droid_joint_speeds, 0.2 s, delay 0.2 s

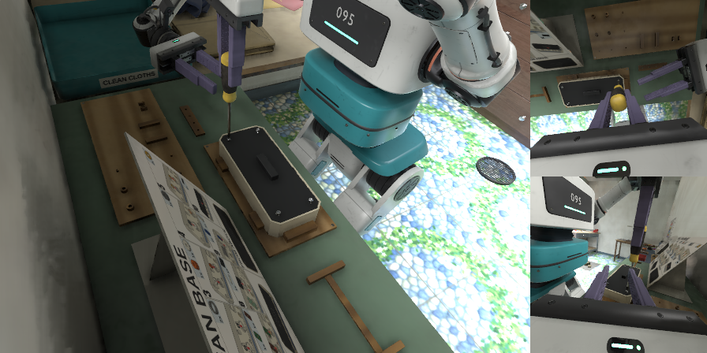R joints 73 69 -93 103 -8 69 74, 352 -123 145, -25 97 -7, 97 25 0, 44. L joints 128 4 -101 87 129 -86 75, 374 -46 214, 0 0 -100, -6 -100 0, 29. Torso joints 276. Base. Camera 672 467 583, -42 -52 -74, -83 55 9

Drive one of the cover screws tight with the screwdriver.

[0.00, 0.00, 0.00, -0.01, 0.00, 0.00, 0.00, 0.66, -0.02, 0.00, -0.01, 0.02, -0.02, 0.03, 0.01, 1.00, 0.000, 0.000, 0.000, 0.00]
